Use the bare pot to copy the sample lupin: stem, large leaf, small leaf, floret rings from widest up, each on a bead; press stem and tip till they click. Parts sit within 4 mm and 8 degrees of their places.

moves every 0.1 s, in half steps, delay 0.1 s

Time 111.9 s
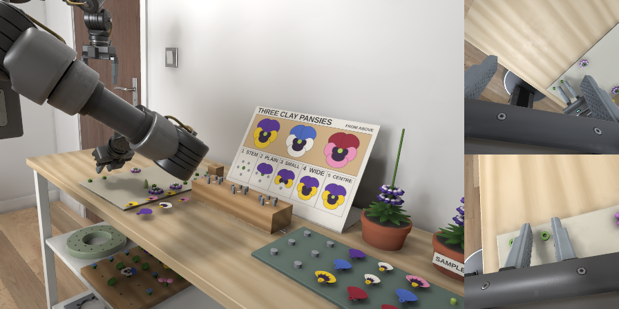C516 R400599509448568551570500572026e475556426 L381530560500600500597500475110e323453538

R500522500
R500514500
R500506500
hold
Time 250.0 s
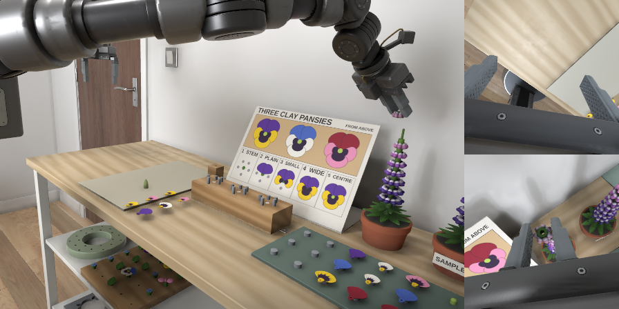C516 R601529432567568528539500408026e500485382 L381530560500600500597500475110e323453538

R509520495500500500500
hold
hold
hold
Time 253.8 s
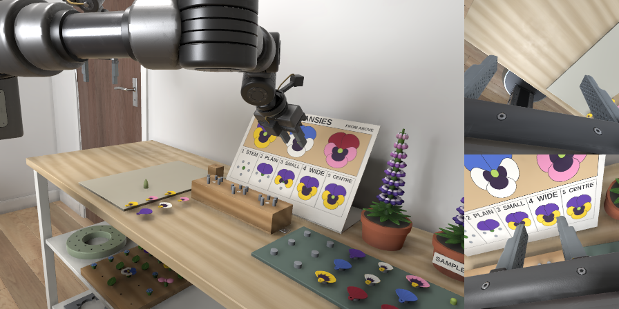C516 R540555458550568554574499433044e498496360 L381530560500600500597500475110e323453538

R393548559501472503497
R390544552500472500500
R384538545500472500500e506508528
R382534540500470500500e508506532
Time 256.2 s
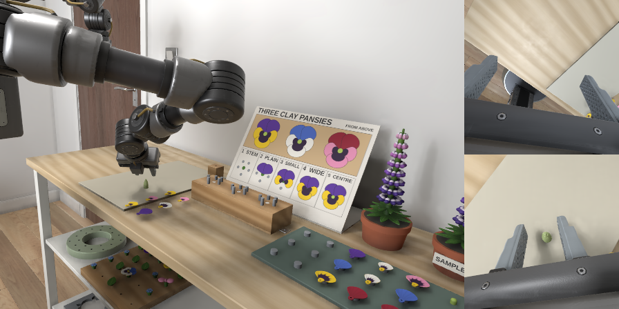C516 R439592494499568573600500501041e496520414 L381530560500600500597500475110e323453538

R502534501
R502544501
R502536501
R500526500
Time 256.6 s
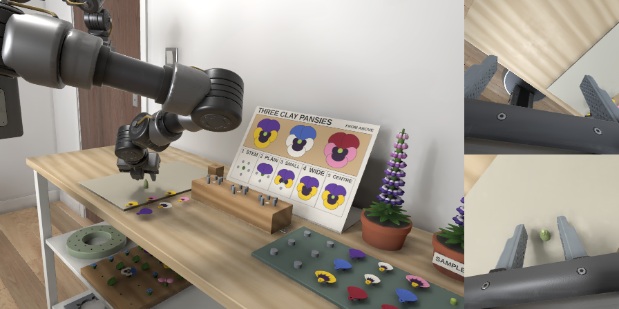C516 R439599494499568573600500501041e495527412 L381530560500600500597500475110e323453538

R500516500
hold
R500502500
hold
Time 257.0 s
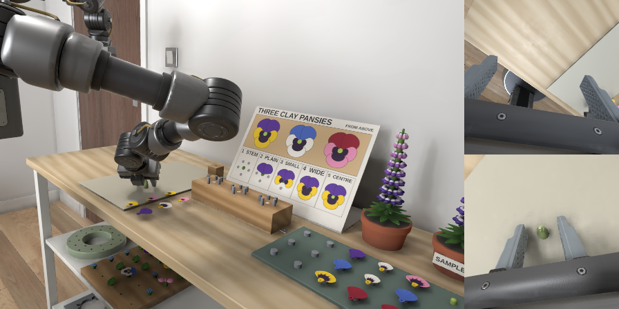C516 R439601494499568573600500501041e495529411 L381530560500600500597500475110e323453538

R500500500500500500468
hold
hold
hold
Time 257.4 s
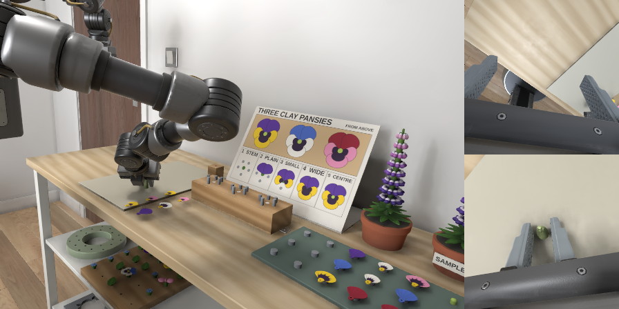C516 R439601494499568573600500501014e495529411 L381530560500600500597500475110e323453538

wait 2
R500496500
R503478499e505478504
R508458497e513458499
R529438488e520434482
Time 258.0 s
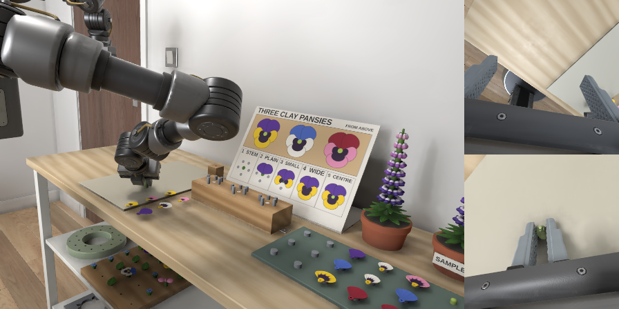C516 R440597494499568573600500501014e496525412 L381530560500600500597500475110e323453538

R553428477500504500500e527422457
R578426470500510500500
R591430464500516500500
R603438465500520500500
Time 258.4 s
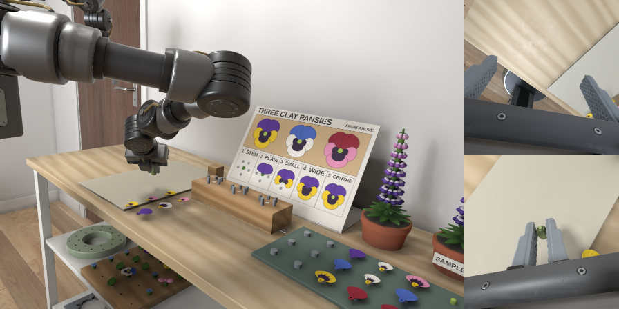C516 R450585490502568573600500497014e500511401 L381530560500600500597500475110e323453538

R610442464500522500500
R611448462498522499500e506448414
R610448459498522499500e499454415
R608452458500522500500e496464416
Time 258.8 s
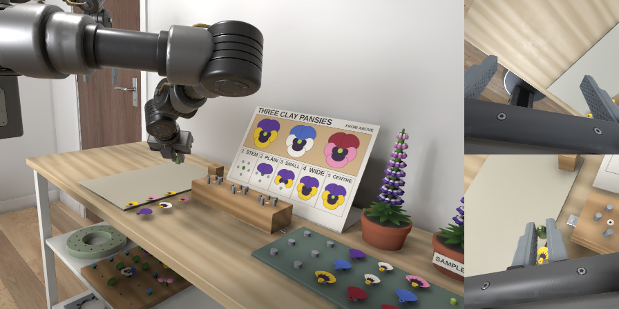C516 R474573481513568572598500482014e502501383 L381530560500600500597500475110e323453538

R611454457500524500500
R610452459500524500500
R610452459500524500500
R610452459500526500500
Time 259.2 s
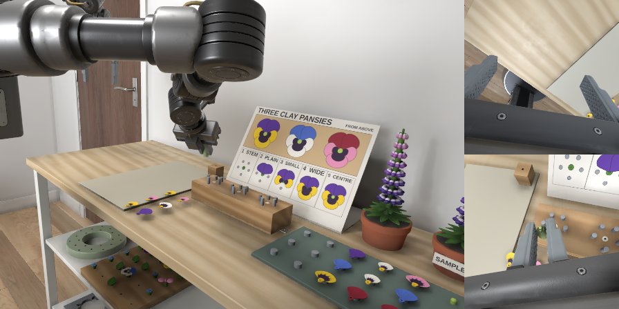C516 R492565474523568570595500469014e500497368 L381530560500600500597500475110e323453538

R606454458498526499500
R596458462498524499500
R584464464500520500500
R586466464500520500500e491490475
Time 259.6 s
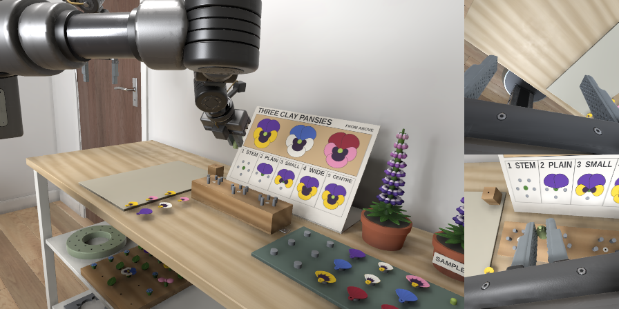C516 R512556466533568565589500454014e497496360 L381530560500600500597500475110e323453538

R596462462500524500500
R603456461499526497500
R606454460499528497500
R606454458500528500500
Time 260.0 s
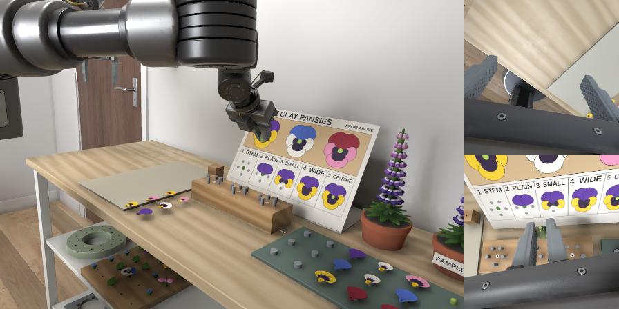C516 R530549459543568559581500441014e496495356 L381530560500600500597500475110e323453538

R608454458500528500500
R608456458500528500500
R609454461499530497500
R610454459499530497500e507474529
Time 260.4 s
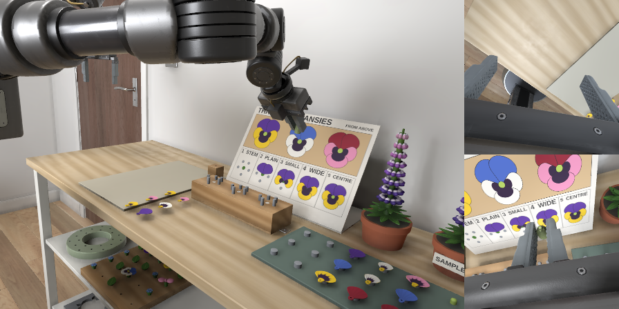C516 R554539450554568549567501425014e496493358 L381530560500600500597500475110e323453538

R611456457499532497500e505468530
R612460456500532500500e506472537
R615462459500532500500e509474551
R616466460498530499500
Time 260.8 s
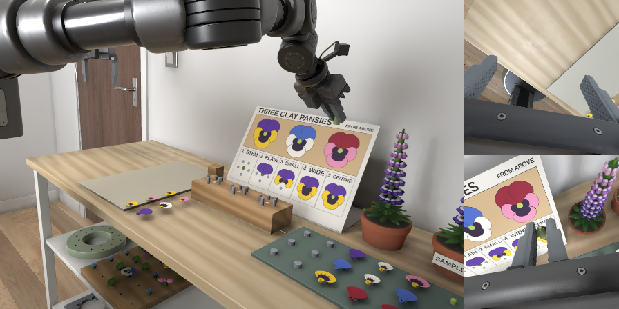C516 R572532442562569539552501415014e498487365 L381530560500600500597500475110e323453538

R614470461499526497500
R607484462499518497500
R594494468
R568512476
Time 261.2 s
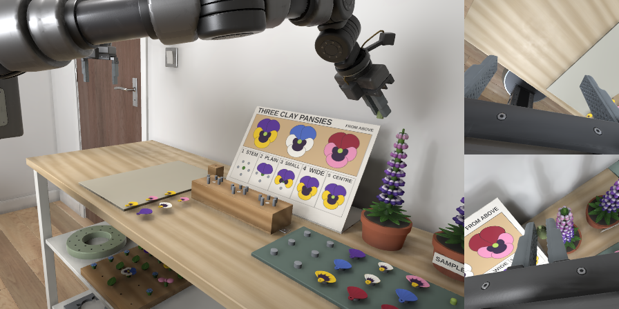C516 R596528434567569529539501408014e500484378 L381530560500600500597500475110e323453538

R541522485
R518520494
hold
R499502502
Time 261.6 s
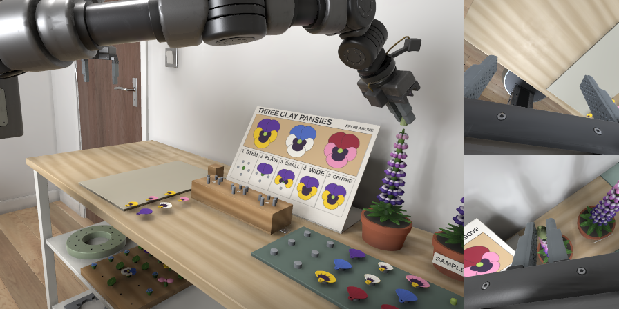C516 R601531432567568528539500408014e500486383 L381530560500600500597500475110e323453538

hold
hold
hold
hold
R500500500
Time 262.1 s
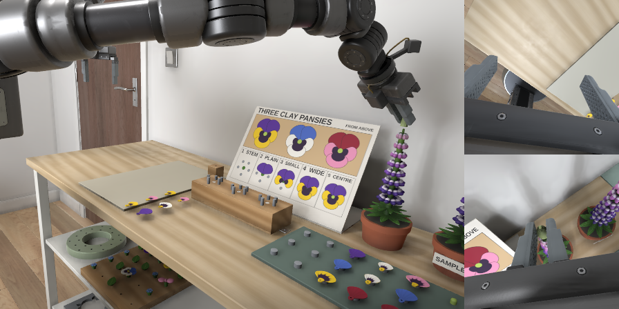C516 R601531432567568528539500408014e500486383 L381530560500600500597500475110e323453538

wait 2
R500502500
R500506500
R500514500
R500516500
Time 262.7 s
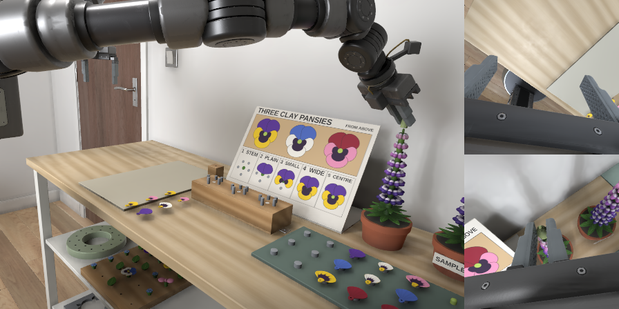C516 R601533432567568528539500408014e500487383 L381530560500600500597500475110e323453538

R500512500
hold
hold
hold
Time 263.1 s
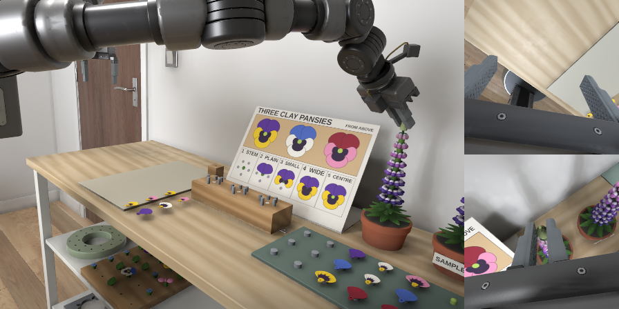C516 R601533432568568528539500408014e500487382 L380530560500600500597500475110e323453538

hold
R502514501
R501520503
R501522503
hold
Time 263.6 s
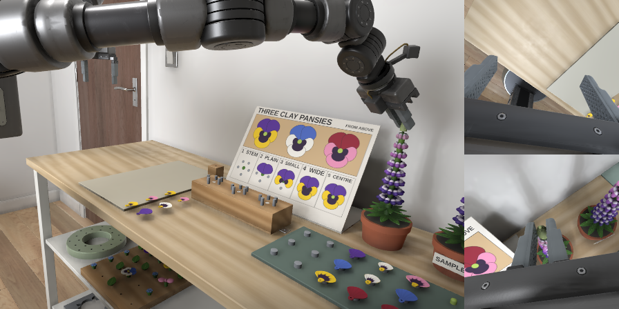C516 R601535432568568528539500408014e501488382 L380530560500600500597500475110e323453538

hold
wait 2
R501504503
R501500503
hold
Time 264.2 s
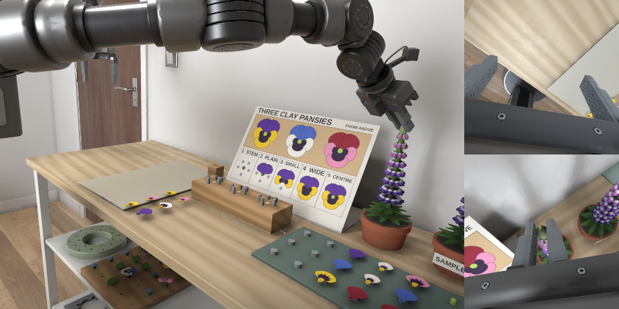C516 R601535432568568528539500408014e501488382 L380530560500600500597500475110e323453538

hold
hold
R499500502500500500518
hold
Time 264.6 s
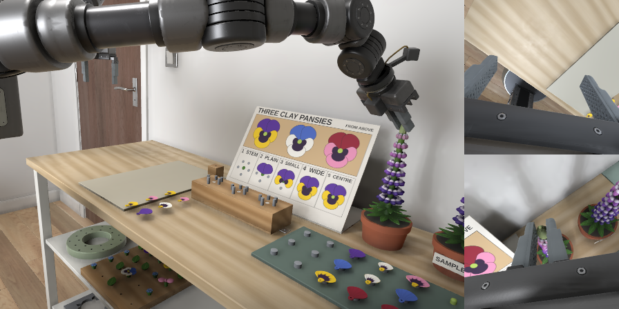C516 R601535432567568528539500408014e501488383 L381530560500600500597500475110e323453538

hold
R502500501
R499496497
R482486490
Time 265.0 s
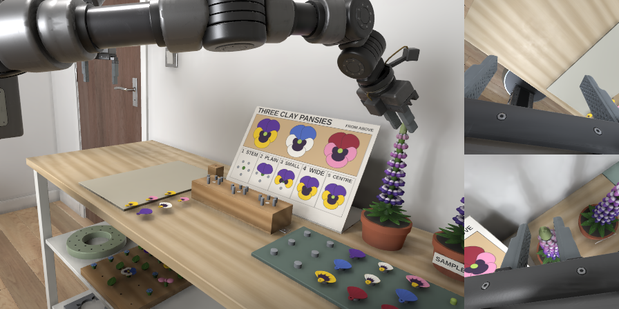C516 R602535433567568528539500408032e501488383 L381530560500600500597500475110e323453538

R460476481
R432474470
R410478460
R396488452
